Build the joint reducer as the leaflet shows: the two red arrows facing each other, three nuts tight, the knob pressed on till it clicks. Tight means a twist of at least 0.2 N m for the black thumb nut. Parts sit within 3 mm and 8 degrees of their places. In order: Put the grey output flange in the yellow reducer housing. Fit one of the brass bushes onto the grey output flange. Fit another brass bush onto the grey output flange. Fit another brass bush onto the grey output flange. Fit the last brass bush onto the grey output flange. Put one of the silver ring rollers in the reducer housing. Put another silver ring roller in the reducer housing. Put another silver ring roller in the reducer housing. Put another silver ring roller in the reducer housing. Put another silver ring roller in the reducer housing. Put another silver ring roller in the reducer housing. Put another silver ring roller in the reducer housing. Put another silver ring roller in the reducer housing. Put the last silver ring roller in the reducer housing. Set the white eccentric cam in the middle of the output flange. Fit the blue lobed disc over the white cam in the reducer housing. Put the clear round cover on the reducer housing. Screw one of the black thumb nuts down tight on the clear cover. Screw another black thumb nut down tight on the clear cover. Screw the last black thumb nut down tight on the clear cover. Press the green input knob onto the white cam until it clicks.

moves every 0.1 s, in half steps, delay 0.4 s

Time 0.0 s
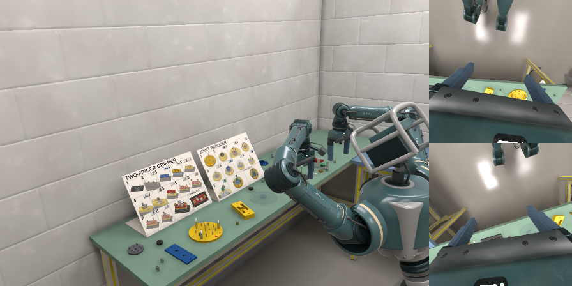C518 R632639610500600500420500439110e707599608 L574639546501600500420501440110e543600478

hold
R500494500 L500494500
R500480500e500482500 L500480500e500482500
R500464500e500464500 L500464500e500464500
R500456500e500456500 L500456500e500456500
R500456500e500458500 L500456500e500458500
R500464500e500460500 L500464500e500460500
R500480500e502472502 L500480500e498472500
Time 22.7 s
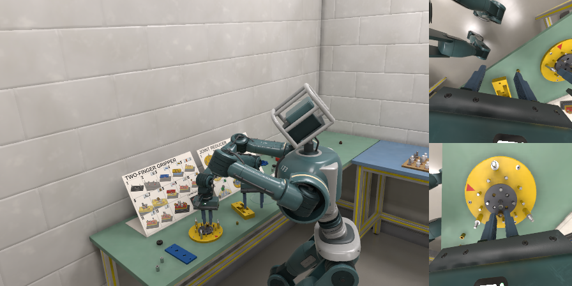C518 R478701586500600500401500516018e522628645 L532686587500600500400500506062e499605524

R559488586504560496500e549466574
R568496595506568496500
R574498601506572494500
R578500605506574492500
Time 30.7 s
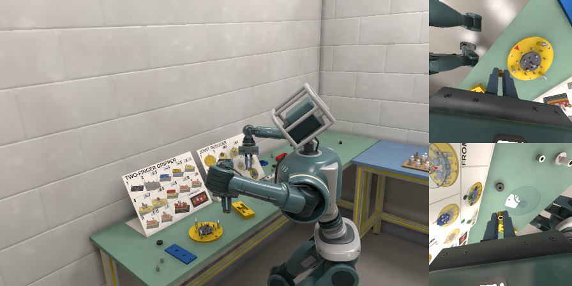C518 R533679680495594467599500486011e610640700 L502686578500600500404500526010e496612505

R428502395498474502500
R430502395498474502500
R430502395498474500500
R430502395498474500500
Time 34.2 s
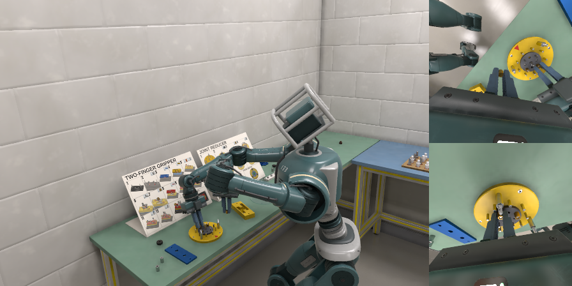C518 R470705582522594474576500565011e519642639 L502686578500600500403500526010e496612505

R500502500500500500507
hold
hold
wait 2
R500472500
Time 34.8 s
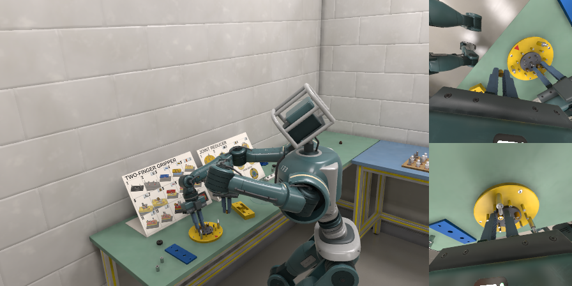C518 R470705582522594474576500565018e519642639 L502686578500600500403500526010e496612505

R500442502
R511426516
R523426531502500502500
R538446549
R553470564502498502500
R563488580504500502500
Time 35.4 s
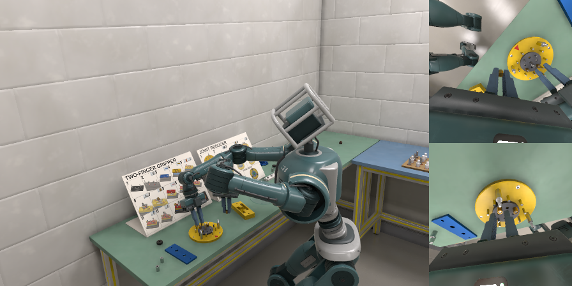C518 R470699582522594474576500565018e519639639 L502686578500600500403500526010e496612505

R570496589506500502500
R576500595506500502500
R578500599504500504500e578486593
R580500599504498504500e587486587
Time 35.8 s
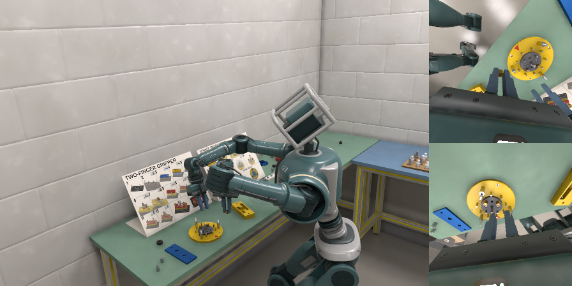C518 R478687593520595476576501565018e525631654 L502686578500600500403500526010e496612505

R580502599506498502500
R578502599506500502500
R578502601506500502500
R580502601506500504500
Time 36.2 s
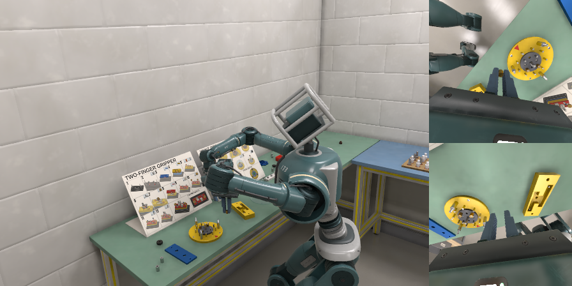C518 R494686614517596479576501565018e540628676 L502686578500600500403500526010e496612505

R580502599 L498500500
R578500599504498502500 L488500498
R578500599506498504500 L474500497
R578502601508500504500 L458500496
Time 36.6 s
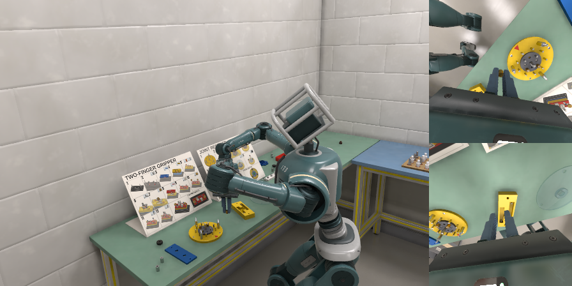C518 R511686636514598483576500565018e562628693 L502686578500600500403500526010e496612505

R578502601506500502500 L448500496
R576502601506500502500 L442504496e496510498
R578502601506500504500 L440506496e496508500
R578500601506498504500 L444508494e496510502
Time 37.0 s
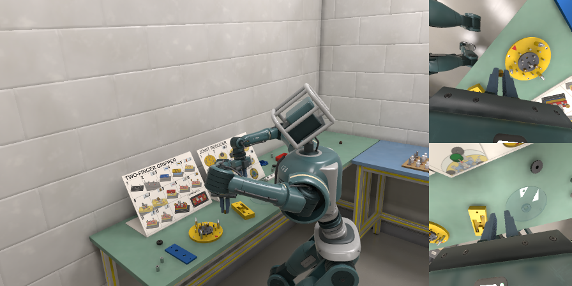C518 R528686658510599487576501565018e589634701 L499686578500600500403500526010e496612504

R578500601506498502500e585540469 L448512496e496514502
R578502601506500502500 L452522496e494518506
R580502601506500504500e571514463 L460530498
R580500603506500504500e563492466 L474540499
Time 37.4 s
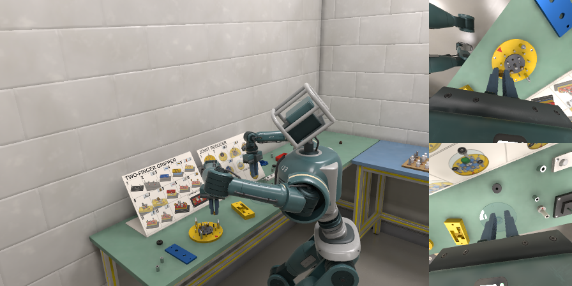C518 R545687680506599491576501565018e615641699 L486686577500600500403500526010e495615503

R578500601506500502500e549478472 L486546499500498500500
R570500591506500502500e539480476 L494544500
R561500580506500502500e525490483 L498536500500500500500
R546500558e514502489 L500526500
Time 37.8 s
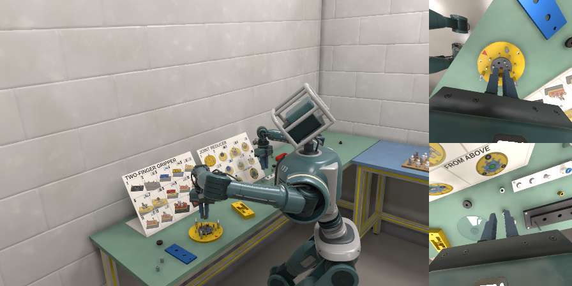C518 R562687702503600495576501565018e633648691 L476691576500600500403500526010e494619504

R530500539504500500500 L500518500
R513502520 L500510500
L500504500
hold
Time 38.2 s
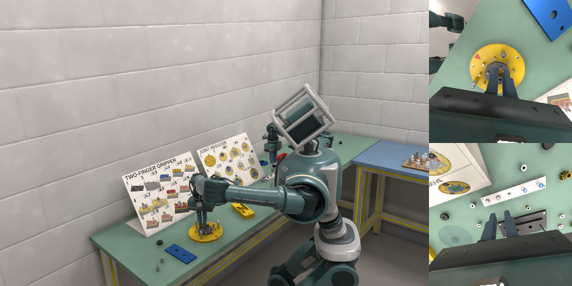C518 R577687722500600498576501565018e641645686 L474700576500600500403500526010e492624505

R500500500
hold
hold
hold
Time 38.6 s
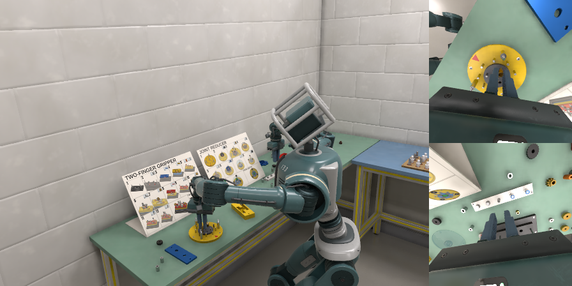C518 R581687727500600500576500565018e642645686 L474703576500600500403500526010e492625506

L500504500
L500508500
L500512500
L500516500
L500520500
L500518500
L500508500
